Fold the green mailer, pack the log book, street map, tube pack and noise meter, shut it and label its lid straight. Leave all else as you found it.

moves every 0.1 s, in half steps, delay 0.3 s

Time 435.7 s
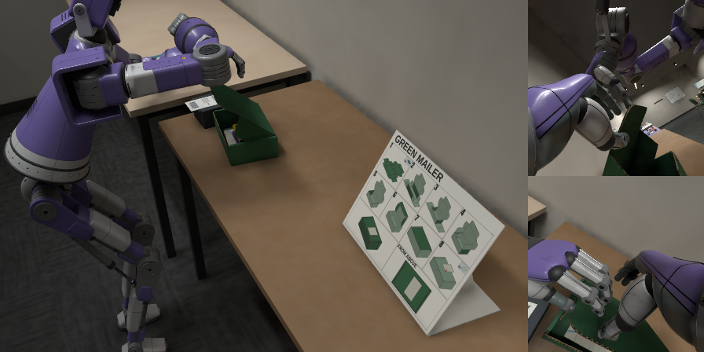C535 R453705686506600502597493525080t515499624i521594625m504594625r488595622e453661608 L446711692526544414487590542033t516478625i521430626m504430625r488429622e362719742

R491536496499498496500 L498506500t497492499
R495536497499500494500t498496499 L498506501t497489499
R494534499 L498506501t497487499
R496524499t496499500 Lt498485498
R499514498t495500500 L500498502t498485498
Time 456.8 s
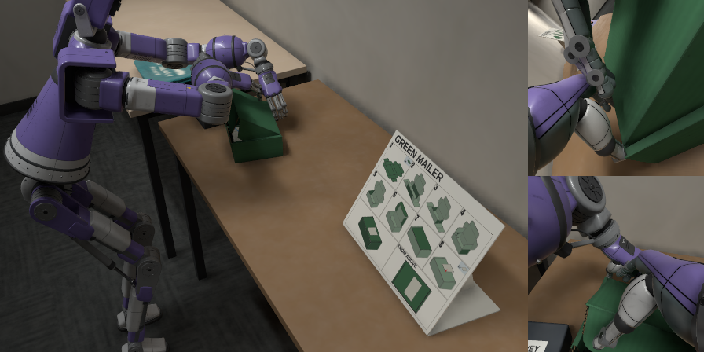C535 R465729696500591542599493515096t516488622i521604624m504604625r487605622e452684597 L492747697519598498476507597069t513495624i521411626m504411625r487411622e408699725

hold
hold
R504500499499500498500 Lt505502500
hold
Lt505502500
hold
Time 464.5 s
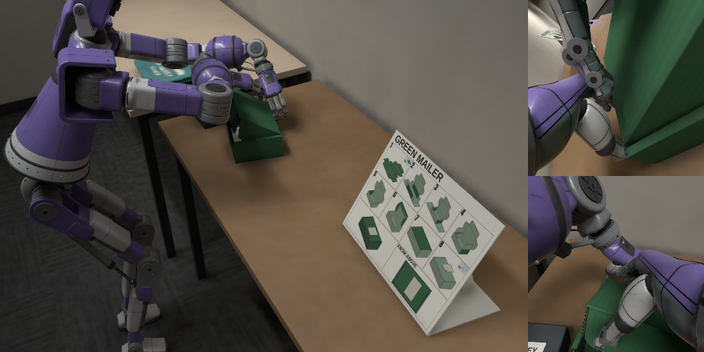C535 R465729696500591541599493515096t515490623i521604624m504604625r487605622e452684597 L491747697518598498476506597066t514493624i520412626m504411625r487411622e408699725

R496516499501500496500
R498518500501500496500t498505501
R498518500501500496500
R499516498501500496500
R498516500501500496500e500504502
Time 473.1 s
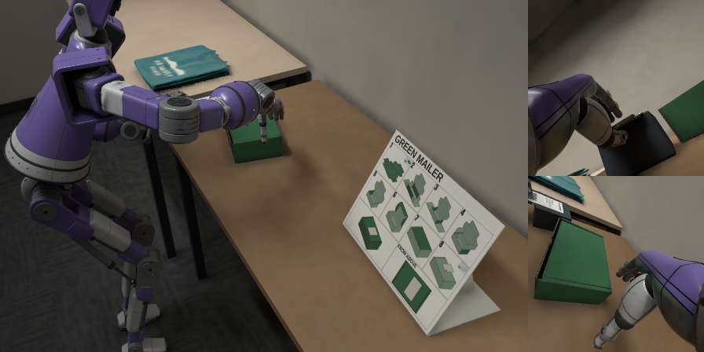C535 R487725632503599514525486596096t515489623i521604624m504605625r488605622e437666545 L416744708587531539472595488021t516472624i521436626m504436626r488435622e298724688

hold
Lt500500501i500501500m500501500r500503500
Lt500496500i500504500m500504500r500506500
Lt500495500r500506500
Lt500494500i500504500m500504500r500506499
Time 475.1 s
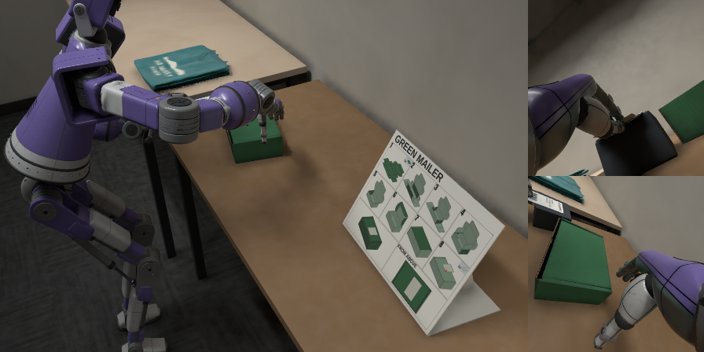C535 R487725632503599514525486596096t515489623i521604624m504605625r488605622e437666545 L417743709587531539472595488000t515459625i521446626m504446625r488448622e299725688

L500496500
L500492500
L502490500
L502490500
L502488500
L501488502
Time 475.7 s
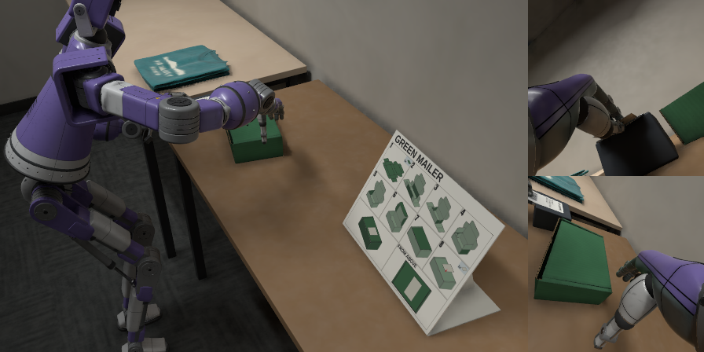C535 R487725632503599514525486596096t515489623i521604624m504605625r488605622e437666545 L417743709587531539472595488000t515459624i521447626m504446625r488448622e299725688

L503488503
L503488503
L503488503
hold
hold
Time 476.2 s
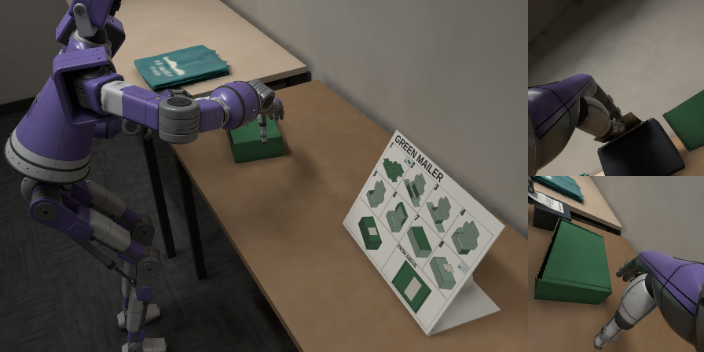C535 R487725632503599514525486596096t515489623i521604624m504605625r488605622e437666545 L417739709587531539472595488000t515458624i521447626m504447625r488449622e298724688

hold
L502494500
L504490501
L504486501
L503486503
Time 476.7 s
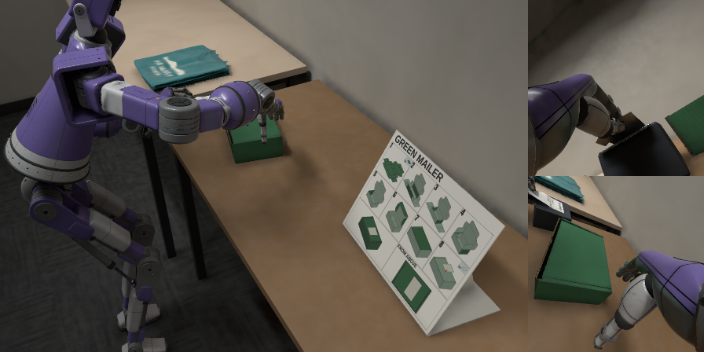C535 R487725632503599514525486596096t515489623i521604624m504605625r488605622e437666545 L418738709587531539472595488000t515458624i521447626m504446625r488450621e298724687

L503486503e499500506
L506484501e500500510
L506482501e500500510
L506484501e500500508
L504490501
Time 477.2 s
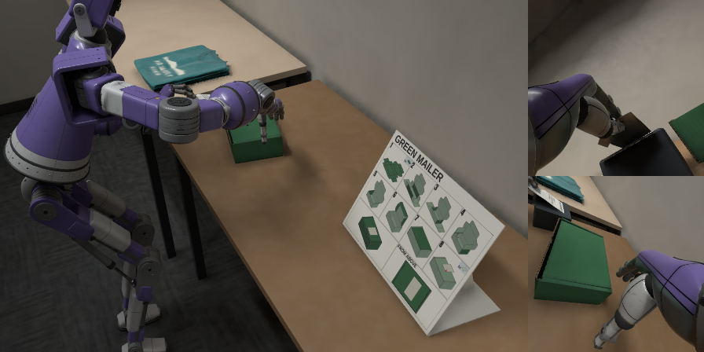C535 R487725632503599514525486596096t515489623i521604624m504605625r488605622e437666545 L419735710587531539472595488000t515458624i521447626m504446625r488450621e298724687

hold
Li499507497
hold
L500498500
L503486503
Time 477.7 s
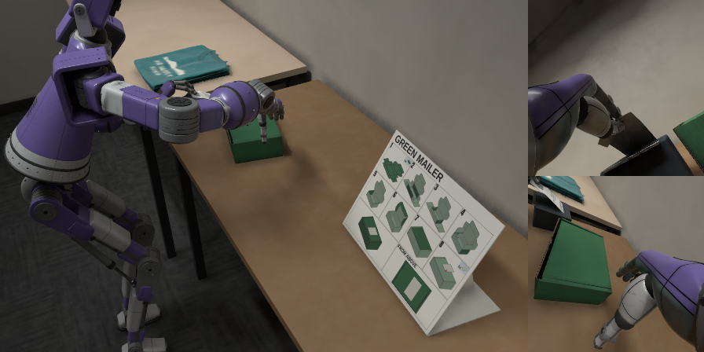C535 R487725632503599514525486596096t515489623i521604624m504605625r488605622e437666545 L420732710587531539472595488000t515458624i521447626m504446625r488450621e298725689

L507474504
L510464502e503504495
L511464499e503504503
L513466497e507506506
L516468496500502500500e509508504
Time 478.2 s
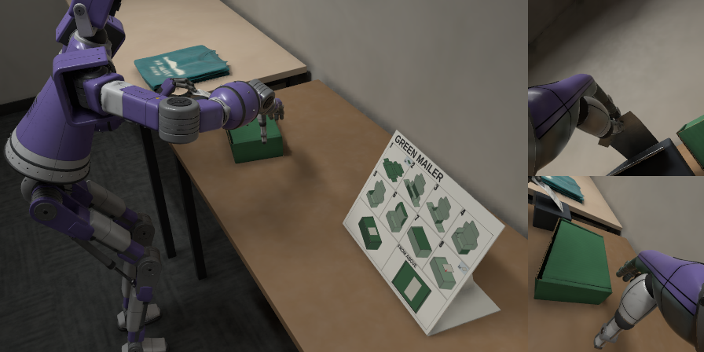C535 R487725632503599514525486596096t515489623i521604624m504605625r488605622e437666545 L421729711587531539472595488000t515458624i520447625m504446625r488450621e299725688

L516472492500504500500e511508499
L515476489500506500500e512508501
L510486494e507506504
Le503502505
L500498500
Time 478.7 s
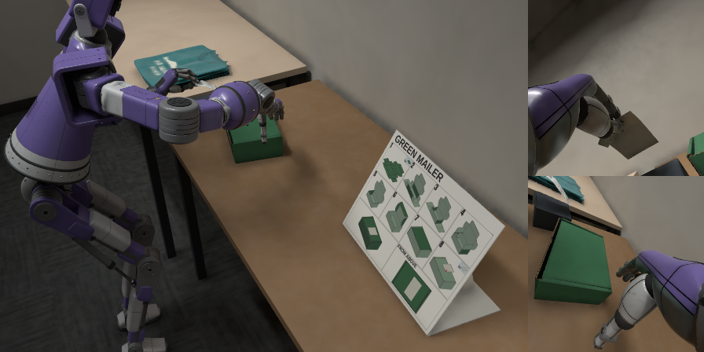C535 R487725632503599514525486596096t515489623i521604624m504605625r488605622e437666545 L424720710587531538471595488000t515458624i520447625m504446625r488450621e301727688

hold
hold
hold
R501502506500502502500t500508501i500498501m500494500r500494500 L511500488e509508504
R500502510499506504500t500514501i500492501m500488500r500489500 L523502475500502500500t501491497i500507497m501503498e520516509
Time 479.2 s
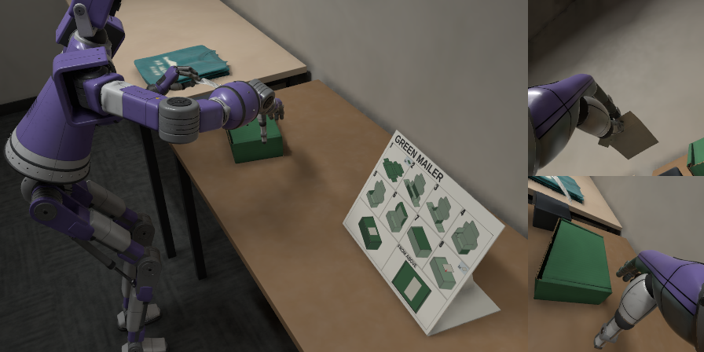C535 R487725632503599514525486596096t515489623i521604624m504605625r488605622e437666545 L426718709588531536471595488000t515458624i520447625m504446625r488450621e302727688

R501502513499510504500t500514501i500490501m500487501r500488500 L533502467500506500500e531520510
R501502515499510504500t500511500i500488500m500488500r500488500 L539502460498506500500e536524503
R500504516499510504500t500511500i500490500m500488500r500488500 L543504453498506500500e543526502
R501504515501508504500t500512500i500490500m500488500r500488500 L544504449500506500500e546526507
R501502513501508504500t500511500i500489500m500488500r500488500e508488510 L546506447502508500500e550524514
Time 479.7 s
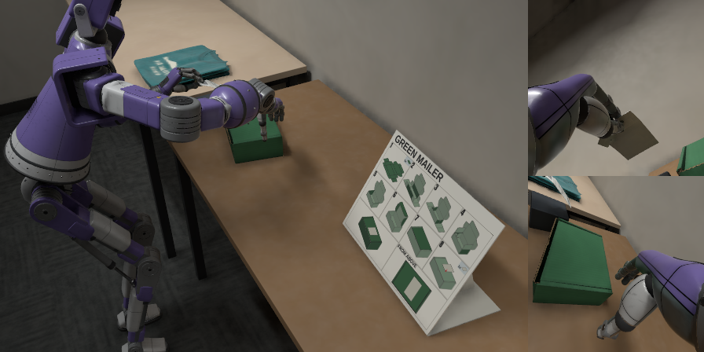C535 R487726633502599513529487595078t515502625i521596626m504594625r488595622e438666546 L430718704588531535471595489000t515458624i520447625m504446625r488450621e305730689

R501504513499510504500t500509500i500490500m500488500r500488500e507488512 L548506448500508500500e553524517
R501504515499510504500t500509500i500489500m500488500r500488500 L545506449500508500500e557522520
R499504514499510504500t500509500i500488500m500488500r500488500 L545508451500506500500e555520511
R501502513499510504500t500510500i500487500m500488500r500488500 L547512450500506500500e559518510
R501502513499508504500t500511500i500486500m500494500r500495500 L549514450500506502500e566516516
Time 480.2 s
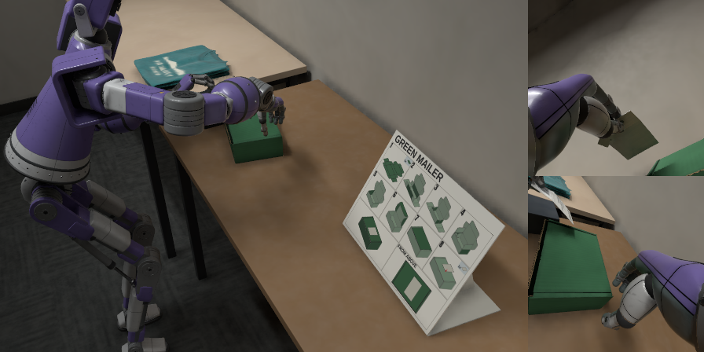C535 R487727637499599513538489592045t515518625i521580626m504575625r488576622e440663549 L442720691590531530471595490000t515458624i521447625m505446625r488450621e318737691

R501506513501508506500t500505500i500493500m500495500r500495500 L549514452501508502500e564514518
R501504515501510504500t500505500i500494500r500497500 L544514455e559510512
R501504515499510504500t500504499i500496499 L540512456500506500500e556508508
R501504513499510504500t500510497i500493498m500497499 L536512464e546506499
R503504513499510504500t500502500i500499500m500499500 L532510471500504500500
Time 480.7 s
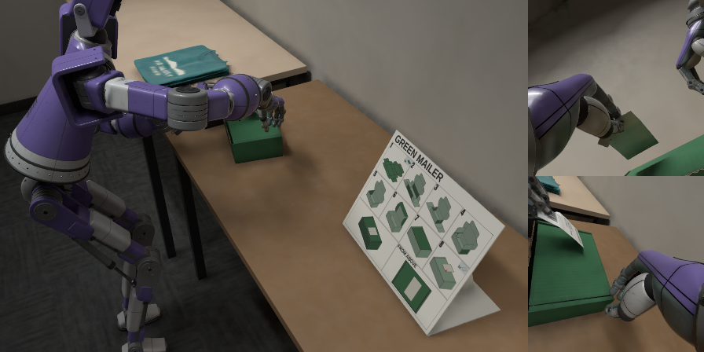C535 R487727640496599512545491589015t515531625i521562626m504561626r488562622e442663552 L453722679592531526470595492000t515458624i521447625m505446624r488450621e334741695

R502504515499508504500 L524508477500504500500
R501504515499508504500m500501500 L516506483
R499504514499508504500i500501500 L511504490
R500502510501506504500 L505502495
hold
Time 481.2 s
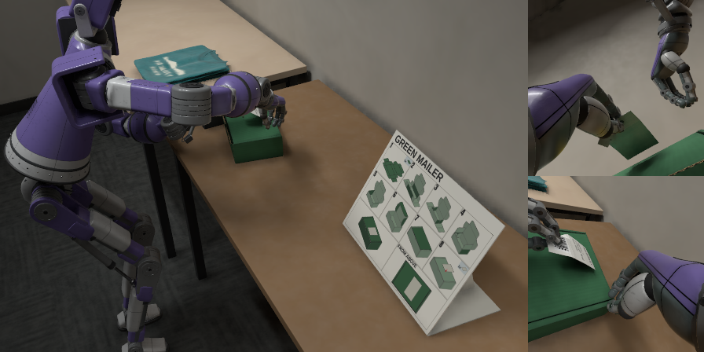C535 R488729644493599512553493584006t515537624i521557626m504558625r488559622e444661555 L463726669593531522470595494000t515458624i521447625m505446624r488450621e346743694

hold
hold
L498504500500502500500
L498510500500504500500
L500510500502506500500
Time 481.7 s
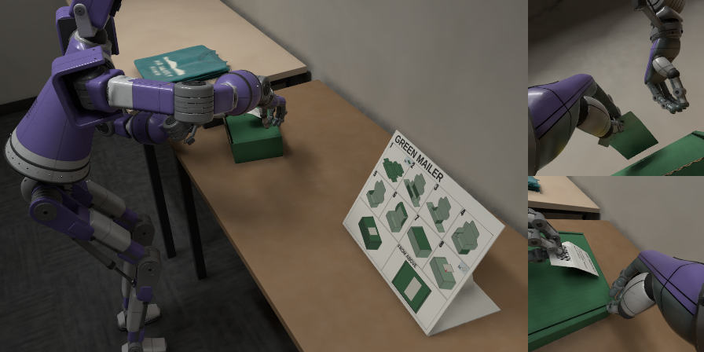C535 R487729646491599513557495582008t515536625i521558626m504558625r488559622e445661557 L465726667593531522470595494000t515458624i521447625m505446624r488450621e347743693

L500508500
L500506500
L500504500500502500500
hold
hold
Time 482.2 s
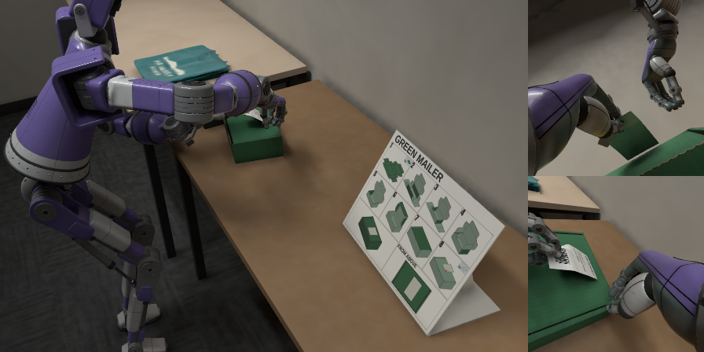C535 R487729646491599513557495582008t515536625i521558626m504558625r488559622e445661557 L464728667593531519469595496000t515458624i521447625m505446624r488450621e347743696

R496502516500506502500 L500502500
R492502531499512504500 L500504500
R492502541501516504500e515488532 L498508500
R492502541501516504500 L494510499
R492502539501516504500 L492512498
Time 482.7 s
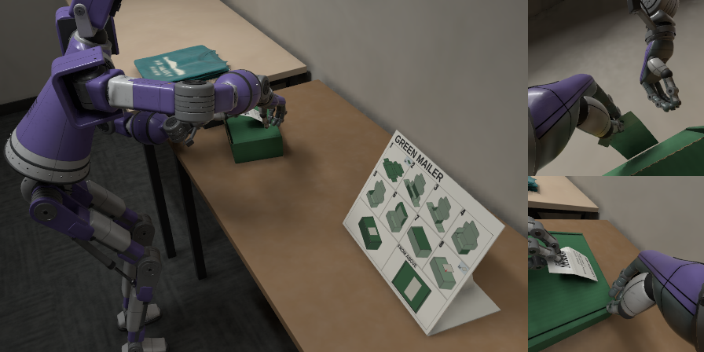C535 R487730648490599513559495580008t515536625i521558626m504558625r488559622e446661558 L464729667593531518469595496000t515458624i521447625m505446624r488450621e347743696

R490504539501516504500 L492514498
R490504539501516504500 L494514499
R488506540501514504500 L494514499
R487508538501514504500 L494514499
R485512537501514502500 L496514499
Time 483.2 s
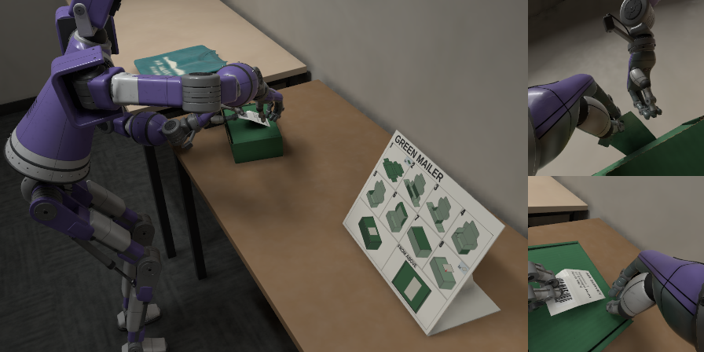C535 R485730659488598515571498571008t515536625i521558626m504558625r488559622e449660566 L463731667593531518470595496000t515458624i521447625m505446624r488450621e346742697

R483514537501514502500e509510531 L496512499
R483516535501514502500e509510531 L498508500
R490510522501508502500 L498504500
hold
hold
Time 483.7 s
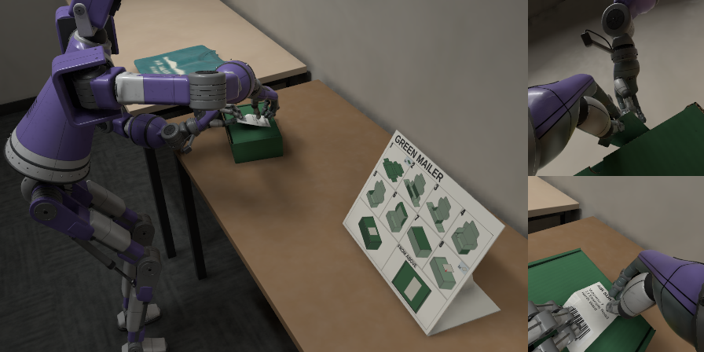C535 R481733669487598518579500561008t515536625i521558626m504558625r488559622e452663574 L462735667593531518470595496000t515458624i521447625m505446624r488450621e346742698

hold
R500508500 L500502500
R498516500
R498518500 L502502500
R500514500
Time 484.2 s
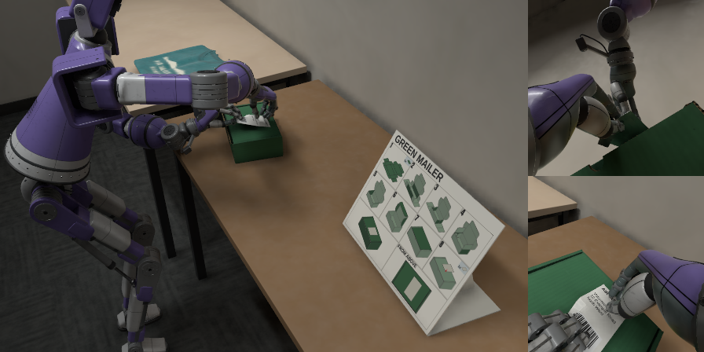C535 R480734671487597518581500559008t515536625i521558626m504558625r488559622e453664577 L462735666593531518469595496000t515458624i521447625m505446624r488450621e346742698

R500512502
R500512502 L501500502
R500512500
R500510500 L502500500
R498508500
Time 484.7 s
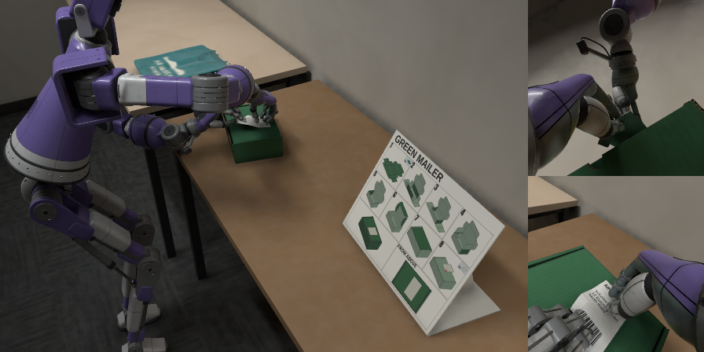C535 R480738671486597518581500559008t515536625i521558626m504558625r488559622e453666577 L462736667593531518469595496000t515458624i521447625m505446624r488450621e346742698

R498510500
hold
hold
Rr500502501 Lt501493498i500505498m500502499
Rm500501501 Lt500498499i500502499m500501499
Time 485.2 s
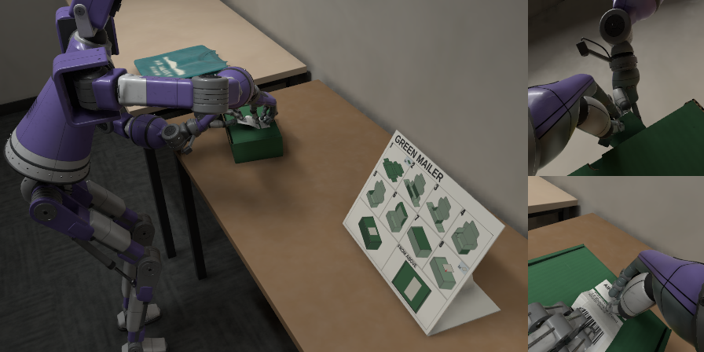C535 R480739671487597518581499559007t515536625i521558626m504558625r488558621e453667578 L462736667593531518469595496000t515458624i521447625m505446624r488450621e346742698

Rm500502501 Lt500501500i500499500m500499500r500499500
L502500500t500501500i500499500m500499500r500498500
Rr499503502 Lt500502500i500498500m500498500r500497500
Rm499502502 Lt500503500i500497500m500497500r500497500
Rt500499500 Lt500507500i500494500m500494500r500493500
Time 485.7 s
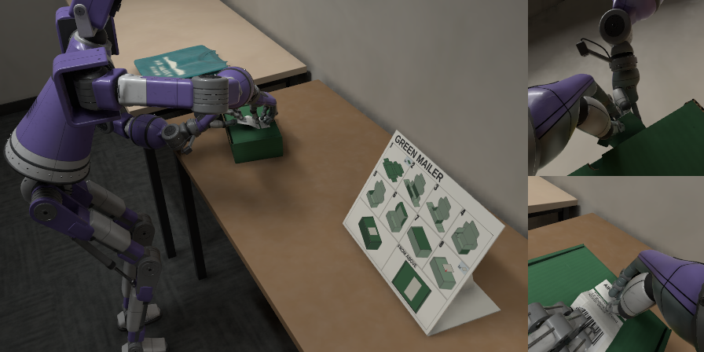C535 R480739671487597518581499559007t515536625i521558626m504558625r488558621e453667578 L462736667593531518469595496000t515459624i521447625m505446624r488450621e346742698

R499510498 Lt500508500i500495500m500496501r500492500
Rr500503501 Lt500507500
Rm500503501r500504501 Lt500505500
L500500500r499499500
L496500499
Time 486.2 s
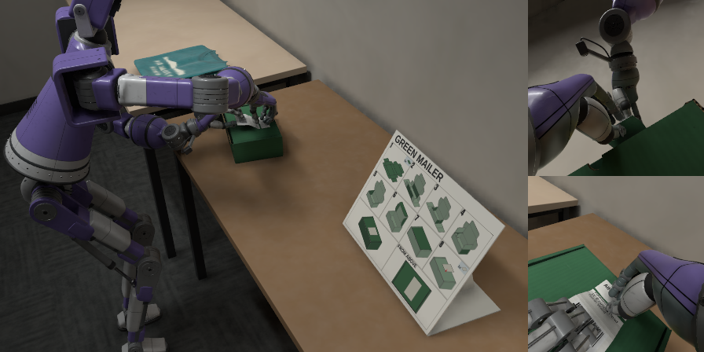C535 R480739671487597518581499559008t515535625i521558626m504558625r487558621e453667578 L462735667593531518469595496010t515466624i521441625m505440625r488441621e346742698

L490500498m499500500
Rr500504502 L484500498t500499500
Rm500503502 L478498497
L470498495t499496499
L465498493t499495499
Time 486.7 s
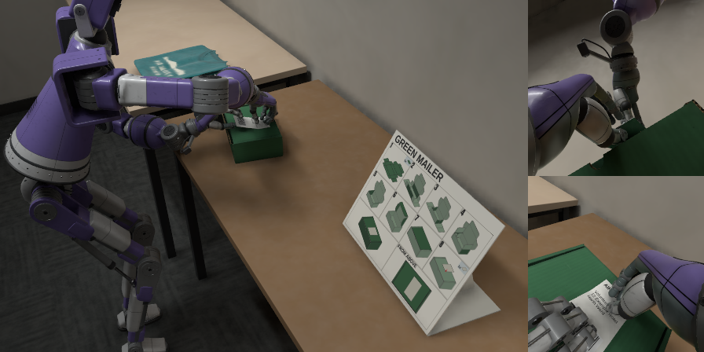C535 R480739671487597518581499559008t515535625i521558626m504558625r488558621e453667577 L461735667593531518470595496016t515472625i521440625m504440625r487439621e345742698

Rm500505503r499505502 L458496496t499494499e467494508
Rr499506502 L455492499e464492514
L453492505t500497500e461490517
Rm500505502r499505502 L454492509t500499500e461488517
L471494507e476492513
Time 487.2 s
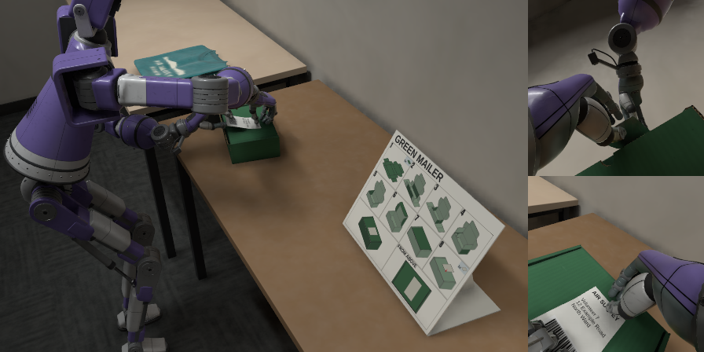C535 R479739671487597518581499559008t515535625i521558626m504558625r488558621e453667577 L452735666593531518469595496011t515466624i521440625m504440625r487439621e339742699

Rr498505502
Lt500501500
hold
Rm499505502r499506503 Lt500501500
Lt500501500
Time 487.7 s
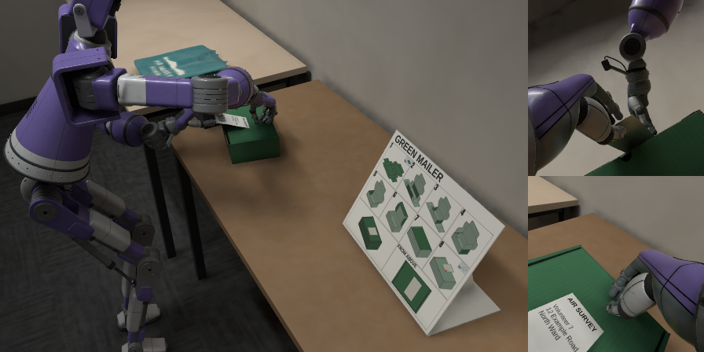C535 R479739671487597518581499559008t515535625i521558626m504558625r487558621e453667577 L445733667593531518469595496009t515465624i521440625m504440625r487439621e332739702

R502500492 L502498500
R503484486498498500500 L504492501t500501501
R503476480498492500500m500502501r500505501 L506486499
R499476479499484498500m501497499r501498499 L508482500
R496482476497482495500r501495498e493474478 L508480500
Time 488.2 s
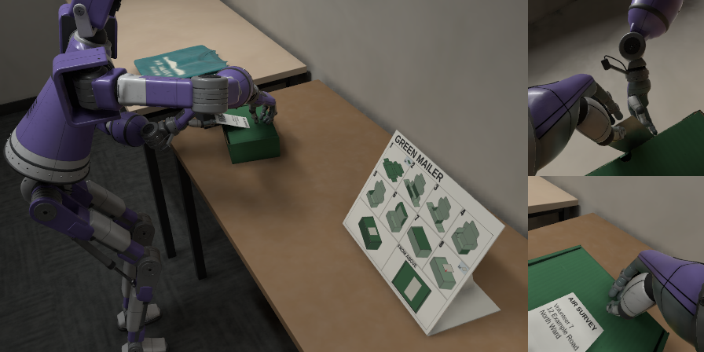C535 R479738670487598518581500559010t515535625i521558626m503562627r487562623e453667577 L445733667593531518469595496011t515466624i521440625m504440625r487439621e332740702

R494488476497480495500m500496499 L510476502t501500500
R494492474497480495500m500498499 L514478503
R495496470497480495500r500499499 L516484500
R499496471497480495500 L521488497t500500499
R501496471497480495500 L532492497
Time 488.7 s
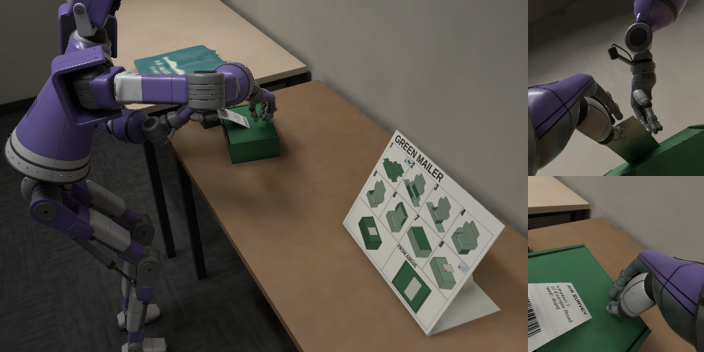C535 R479734664488598514571498570008t515535625i521558626m504559626r487560622e451661572 L447727667593531518469595496011t515467625i521440625m504440625r487439621e332740701

R503498472497480495500 L540496497
R503498470497480495500 L542500498
R504498466497480495500 L537502499
R503498464497478495500 L533504500
R505496464497478495500 L527506500
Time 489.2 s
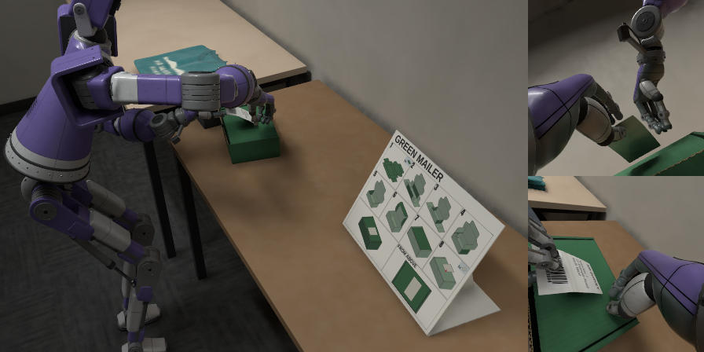C535 R479733657491599510559497581008t515535625i521558626m504558625r487559621e449659566 L454725667593531518470595496011t515467624i521440625m504440625r487439621e338741697

R507496463499480494500 L518506500
R505500470499484496500e491504479 L510506500
Re496498493 Le507504504
R500500498 Lt500500501
hold
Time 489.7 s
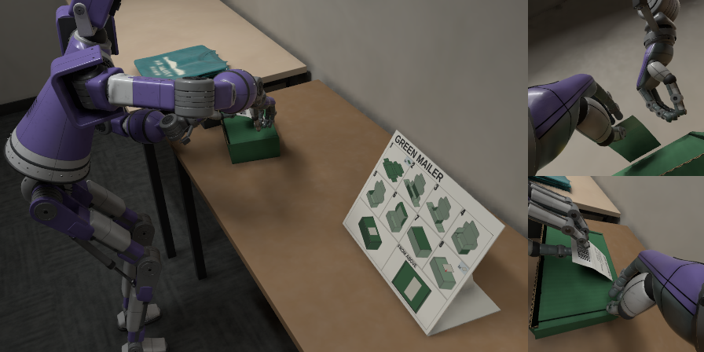C535 R480732647495600507541496591008t515535625i521558626m504558625r487559621e446659558 L462726667593531518470595496011t515467624i521440625m504440625r487439621e345742695

hold
hold
hold
hold
hold
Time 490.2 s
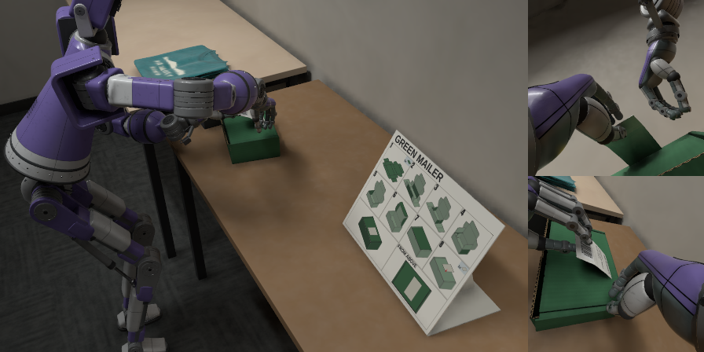C535 R480732646495600506539496592008t515535625i521558626m504558625r487559621e445659557 L463726667593531518469595496012t515467625i521440625m504440625r487439621e345743696

R496502501502494499500i500501500 L498506500498498508500t500499499e495500495
R491502502507486498500t500494500i500506500m500506500r500506500 L494512499496500516500e489500493
R489504501509484498500t500488500i500512500m500512500r500510500 L492512498495500521500e490500498
R489506501509484498500t500484500i500516500m500515500r500512500 L494512499496500524500t499500500e499498504
R491508504507484498500t500482500i500517500m500516500r500514500 L498512500495500528500e508498508
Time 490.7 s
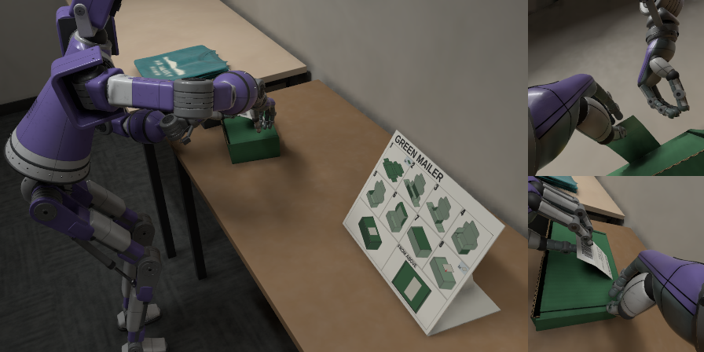C535 R480732646495600507536495593009t515535625i521559626m504559625r487559621e445659557 L462727667592534518466594495011t515466624i521440625m504440625r487439621e345743695

R492508506507484498500t500482500i500518500m500518500r500518500 L500512500495500530500t499501500e517498515
R492510506509484498500t500482500i500518500m500518500r500517501 L500514500494500532500e526498521
R492512508509484498500t500482500i500518500m500518500r500518500 L500516500494500533500e529498515
R489516510508484500500t500482499i500516500m500518500r500519500 L502514500494500532500e528500505
R489516510508484500500t500483496i500516496m500518498r500520498 L502512499495500530500
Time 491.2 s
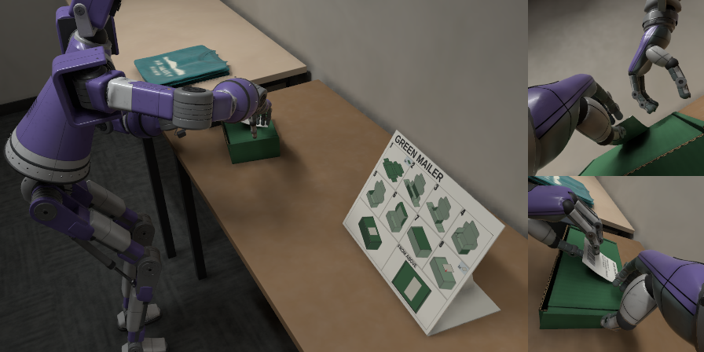C535 R477734648496599513522488597058t515510625i521584626m504583626r487582622e444665555 L461731666581556516445583491011t514466624i521440625m504440625r487439621e346742697

R491518512508484500500t500483493i500516493m500517494r500517496 L502512500494500525500t501500500
R492520515508484500500t500485492i500516491m500514493r500515493 L502508500495500519500e526496511
R490524516508484500500t497489494i500511494m500510494r500511493 L500508500499500512500e524496518
R490524516509484498500t499495497 L500504500500500508500e520496517
R493516511504490499500t500498498
